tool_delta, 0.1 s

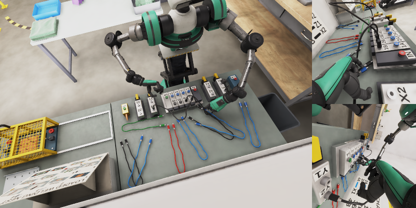R -60 850 493, 44 46 -77, 87 0 50, 11, tips 18 29 106, 17 65 107, 7 43 74, -10 40 66, -21 39 59. L 284 954 464, -13 93 34, 83 -9 56, 44, tips 15 -6 120, 15 -87 121, 6 -44 74, -10 -40 66, -21 -39 59. Base. Camera 992, -8 89 45, 100 9 0

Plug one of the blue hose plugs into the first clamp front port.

R500500500500500500501t500499500i500500500m500500500r500500500l501500499 L498499506500500500499t500499500m500500500r500499500l500500499 B500500500
